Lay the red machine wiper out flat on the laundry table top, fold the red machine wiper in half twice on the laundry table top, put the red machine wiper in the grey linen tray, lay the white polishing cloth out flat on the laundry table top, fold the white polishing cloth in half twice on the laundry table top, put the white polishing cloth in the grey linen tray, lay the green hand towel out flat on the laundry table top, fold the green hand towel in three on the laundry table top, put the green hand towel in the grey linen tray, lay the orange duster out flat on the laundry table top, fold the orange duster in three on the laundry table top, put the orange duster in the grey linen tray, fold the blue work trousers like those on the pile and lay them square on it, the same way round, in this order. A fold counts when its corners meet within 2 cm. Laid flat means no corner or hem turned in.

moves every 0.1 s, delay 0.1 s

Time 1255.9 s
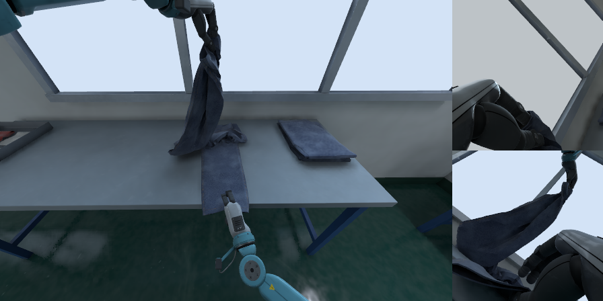C540 R499627327475550583489413549023t515528625i521565625m504566625e572615232 L490510385529587541450550429000t517461625i521447626m506453626e429497288 E500540

R501503498t500506500i500495500m500495500
R501503498t500506500i500495500m500495500
R500503498t500506500i500495500m500495500
Rt500506500i500494500m500495500
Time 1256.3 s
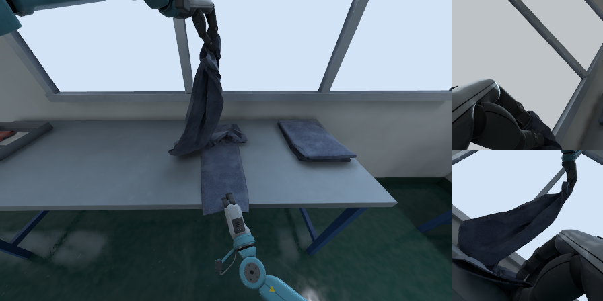C540 R499628327475550583489413549010t515534625i521558626m504560625e572615232 L490510385529587541450550429000t517461625i521447626m506453626e429497288 E500540

Rt500506500i500494500m500495500
Rt500507500i500494500m500495500
Rt500508499i500493498m500495500
Rt500508499m500495500
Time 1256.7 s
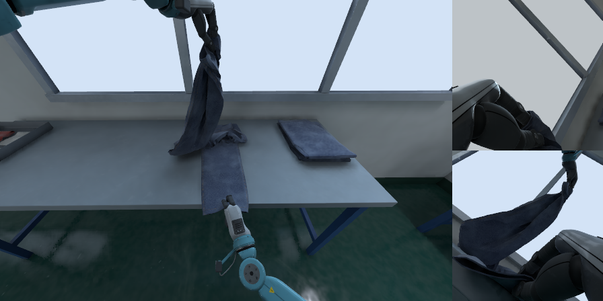C540 R499629326475550583489413549000t515539626i521553627m504553626e572615232 L490510385529587541450550429000t517461625i521447626m506453626e429497288 E500540

Rt500504498i500496499m500494500
R500501500t501517495i499489496m500494498
Rt502525492i498485494m501493496
Rt502523493i498487495
